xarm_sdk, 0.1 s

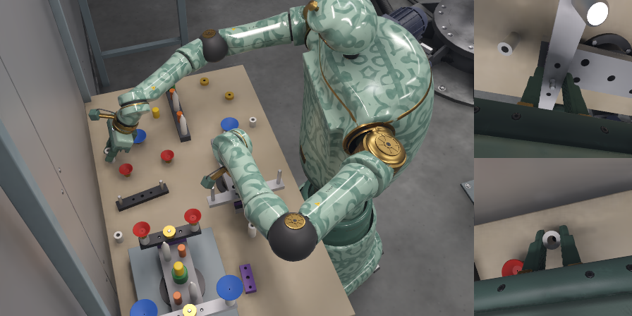R 718 -82 33, 49 7 -87, 14 -99 0, 20. L 356 149 95, -17 -3 -99, 13 -99 1, 27. Base. Camera 503 857 1223, -10 -59 -80, -99 16 1
right.set_servo_cartesian([718.4, -82.3, 33.4, -179.8, -29.8, 7.8])
right.set_gripper_position(152)
left.set_servo_cartesian([355.7, 149.2, 94.8, 179.5, 9.8, 7.5])
left.set_gripper_position(212)
base.move(0.0, 0.0, 0.0)

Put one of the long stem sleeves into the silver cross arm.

right.set_servo_cartesian([718.2, -82.4, 32.9, -179.8, -29.8, 7.8])
right.set_gripper_position(3)
left.set_servo_cartesian([355.3, 149.4, 93.4, 179.5, 9.8, 7.5])
left.set_gripper_position(0)
base.move(-0.1, 0.0, 0.0)
